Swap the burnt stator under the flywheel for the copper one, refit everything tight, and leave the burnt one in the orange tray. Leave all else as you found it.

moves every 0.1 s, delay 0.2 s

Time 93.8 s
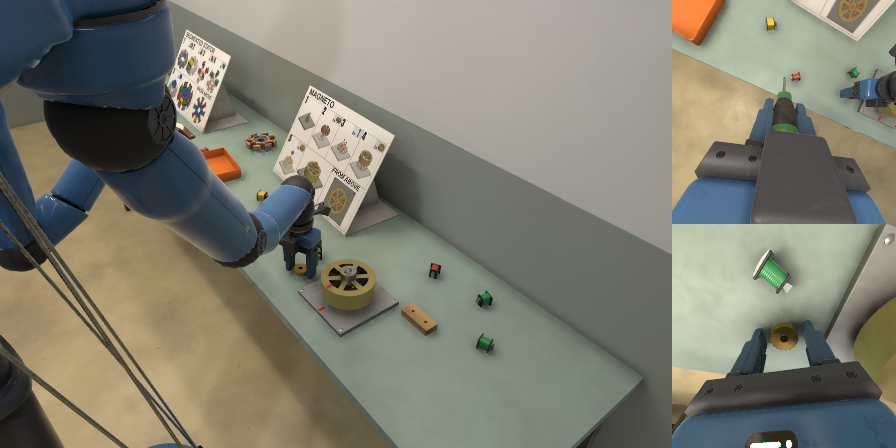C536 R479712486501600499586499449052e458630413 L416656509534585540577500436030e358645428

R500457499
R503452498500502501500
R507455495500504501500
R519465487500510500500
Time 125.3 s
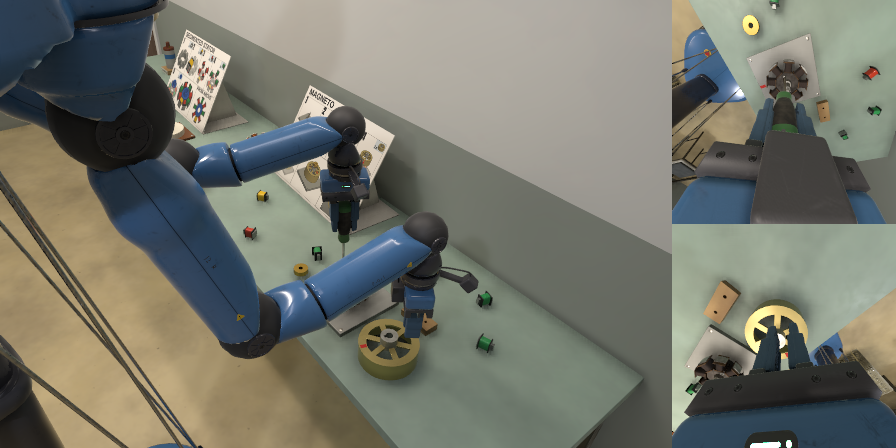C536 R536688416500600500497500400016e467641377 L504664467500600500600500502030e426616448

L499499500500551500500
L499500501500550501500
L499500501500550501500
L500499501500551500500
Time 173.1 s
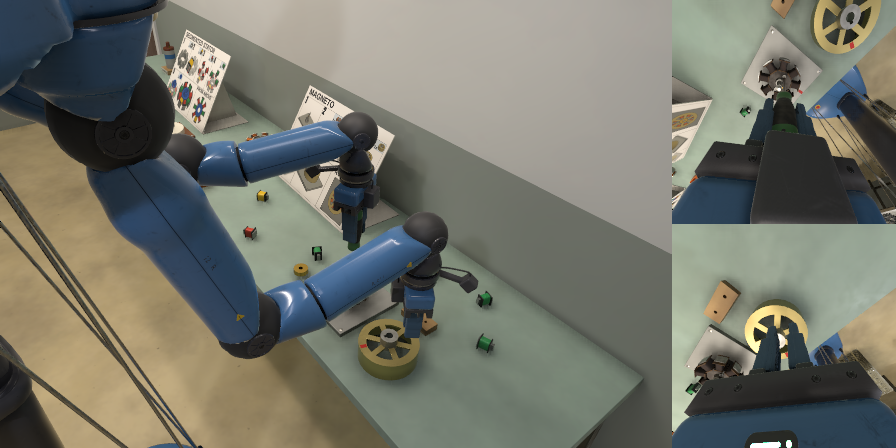C536 R536688416500600500497500400016e467641377 L509664460500600500444500417030e431612445

L501500500500551500500
L500500500500551500500
L500500500500548500500
L500503500500537500500
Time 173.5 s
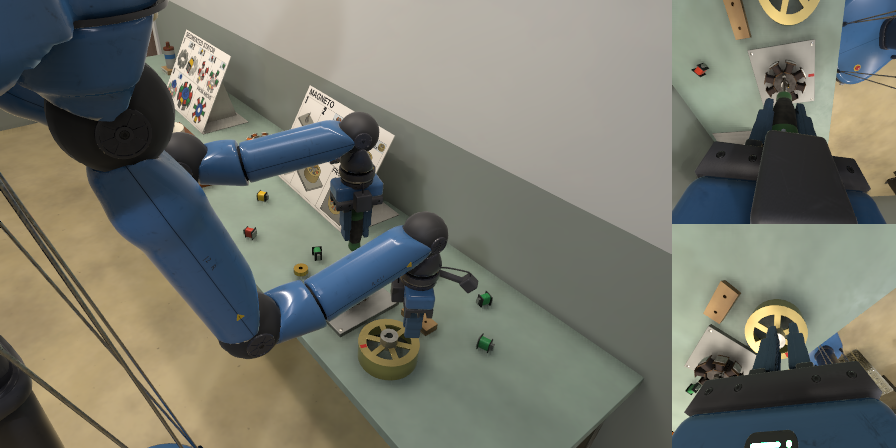C536 R536688416500600500497500400016e467641377 L509664460500600500402500480030e431612446

L500507500500524500500
L500506500500511500500
L499504500500503500500
hold
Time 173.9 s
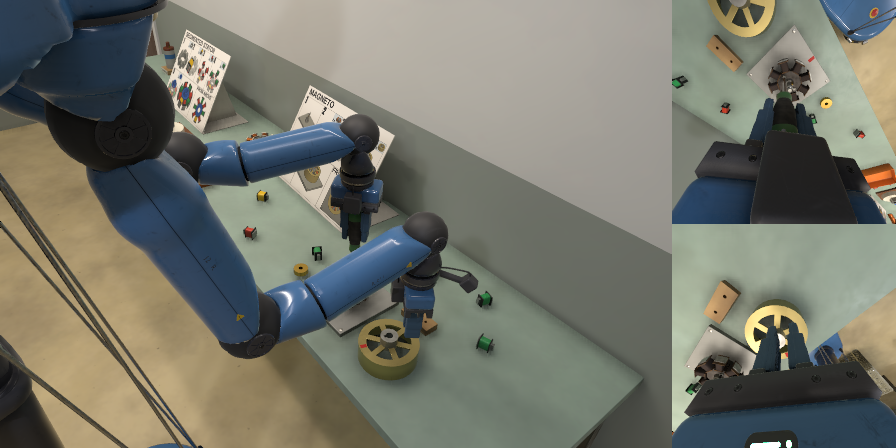C536 R536688416500600500497500400016e467641377 L510665460500600500404500529030e431611446

hold
L499504500500477500500
L499504500500454500500
L499504500500446500500
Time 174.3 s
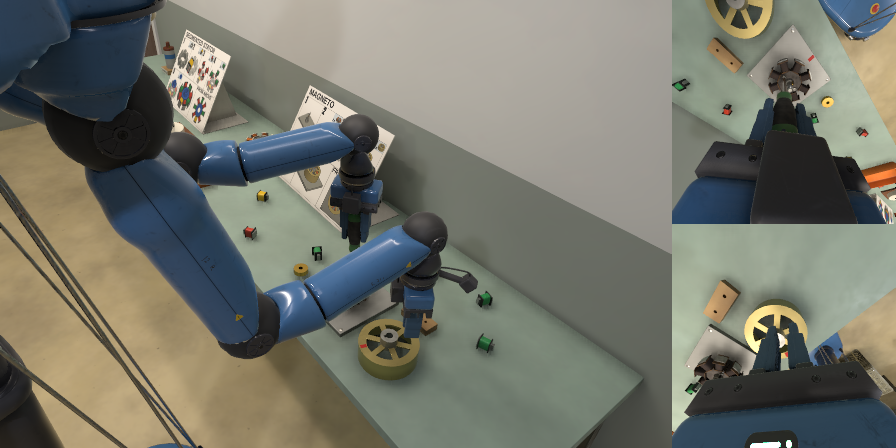C536 R536688416500600500497500400016e467641377 L510665460500600500403500525030e431612446

L499504500500445500500
L499504500500445500500
L499504500500445501500
L499504500500445501500
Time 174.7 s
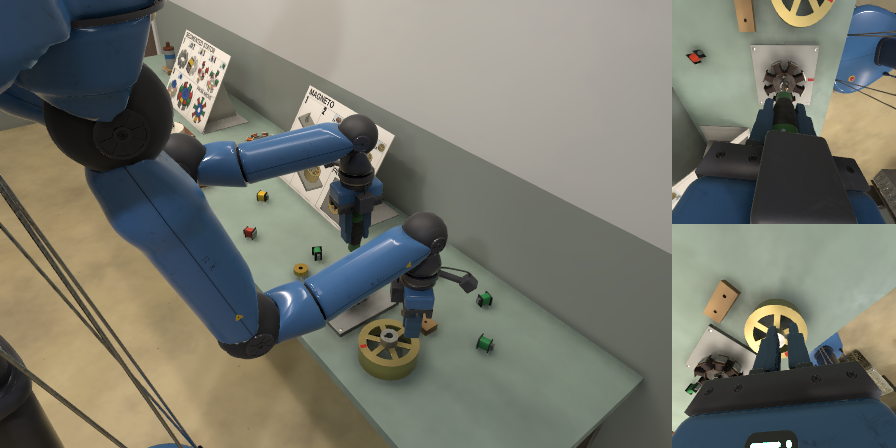C536 R536688416500600500497500400016e467641377 L509665460501600500415501448030e431612445

L499504500500445500500
L498504500500445500500
L499504500500445500500
L499504500500445501500
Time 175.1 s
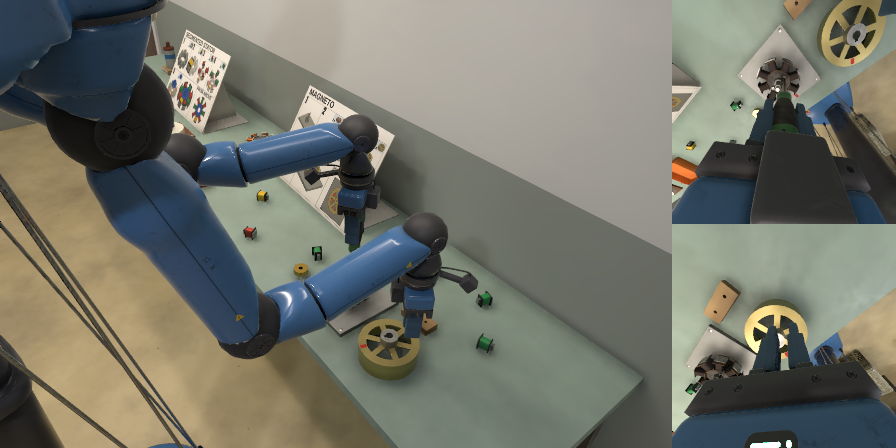C536 R536688416500600500497500400016e467641377 L509665460500600500480500402030e431612445

L499504499500445501500
L499504499500445501500
L499504500500445501500
L499504500500446500500
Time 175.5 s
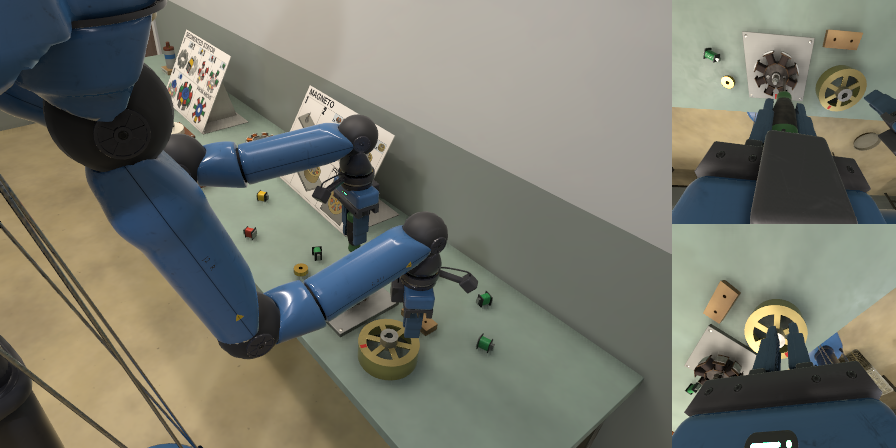C536 R536688416500600500497500400016e467641377 L509665459500600500558500419030e431612445

L499504500500445500500
L500504500500445501500
L500504500499445501500
L499504500500445500500
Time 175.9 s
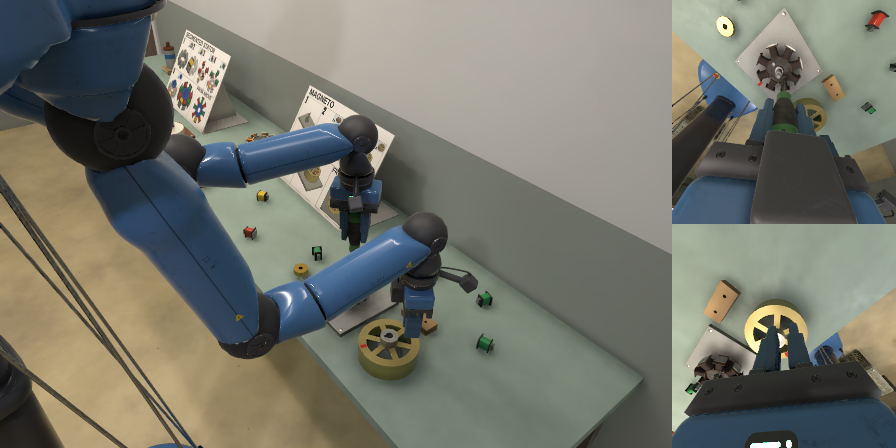C536 R536688416500600500497500400016e467641377 L509665459501600500599499487030e431612445

L499504500500445500500
L499504500500445501500
L500504501499445501500
L499504501499445501500
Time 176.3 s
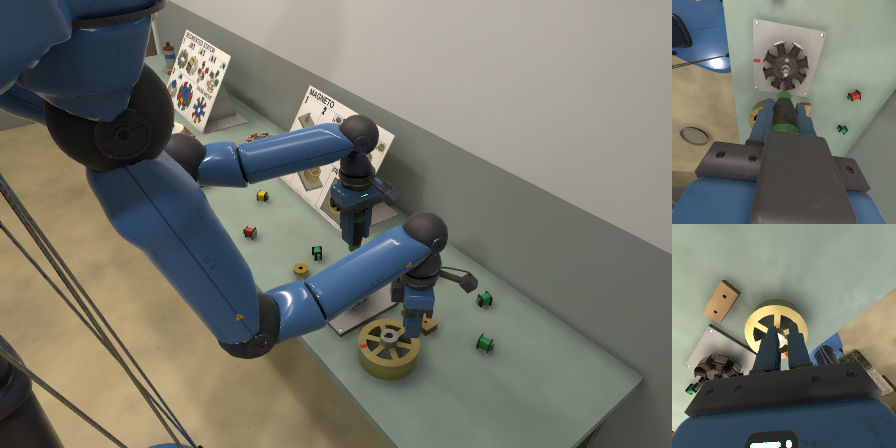C536 R536688416500600500497500400016e467641377 L510665459501600500577499564030e431612445

L499503500500450500500
L499500500500476500500
L499496500500505501500
L499495499500529501500
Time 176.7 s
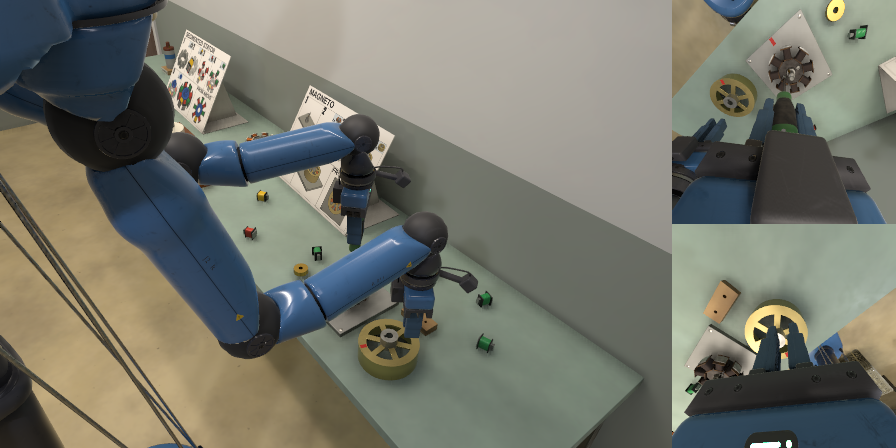C536 R536688416500600500497500400016e467641377 L510665459501600500515500599030e431612445

L499497499500543500500
L499498499500549500500
L499499500500551500500
L499499500500551500500
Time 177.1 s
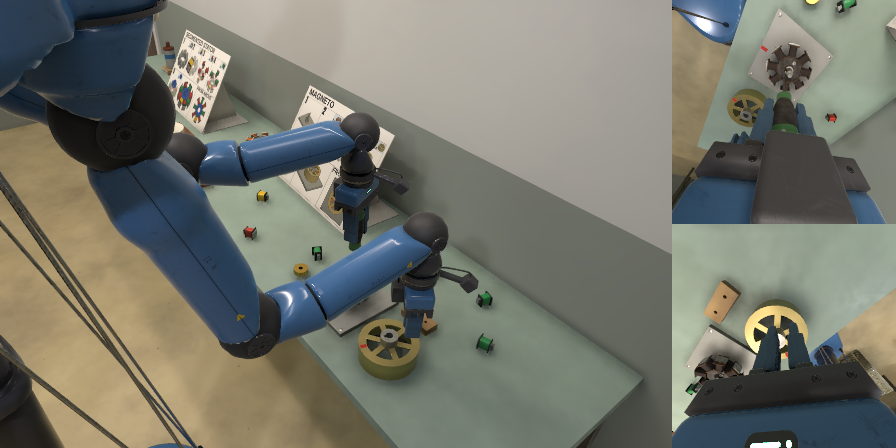C536 R536688416500600500497500400016e467641377 L510664459500600500560500580030e431612445

L499500500500550500500
L499500499500550500500
L499499499500550500500
L499499500500551500500
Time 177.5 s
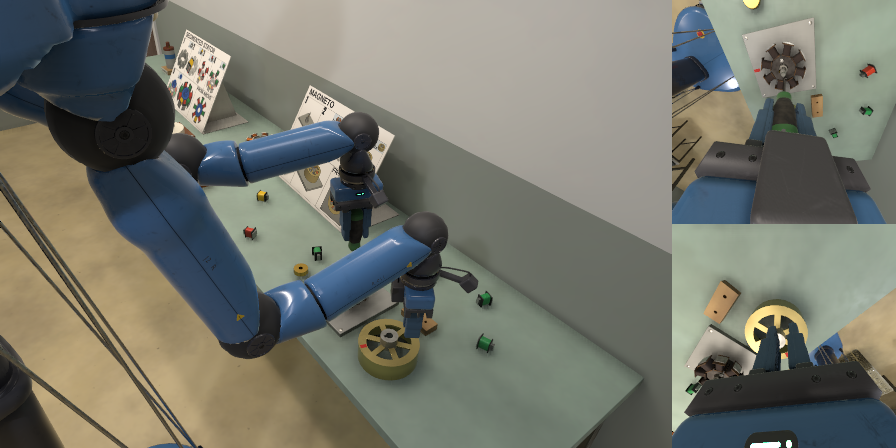C536 R536688416500600500497500400016e467641377 L509664459500600500599500516030e431612445

L500499501500550500500
L500499501500550500500
L499499500500551500500
L499500500500551500500
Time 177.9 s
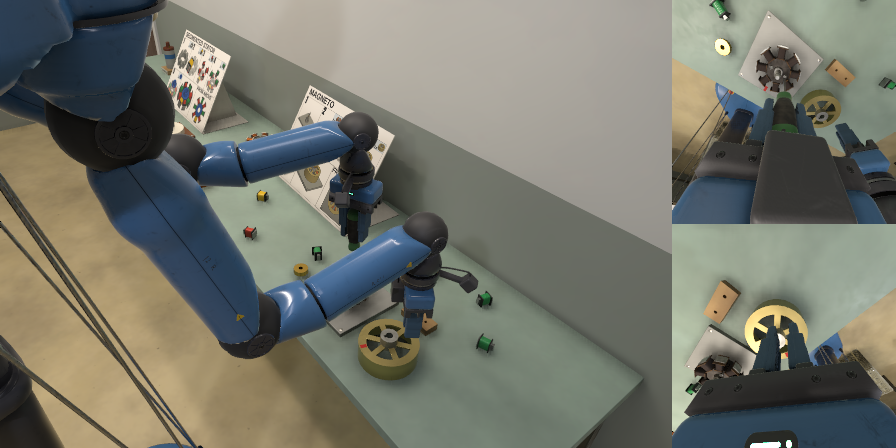C536 R536688416500600500497500400016e467641377 L509664459500600500582500442030e431612445

L500500500500550500500
L500499501500550500500
L500499501500551500500
L500499501500551500500
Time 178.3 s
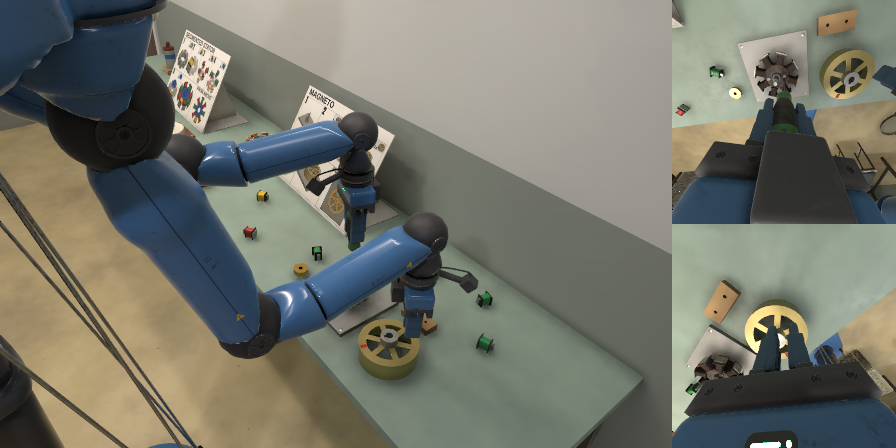C536 R536688416500600500497500400016e467641377 L509664460500600500518500402030e431612445

L499500501500550500500
L499500500500550500500
L500500500500550500500
L501499500500551500500
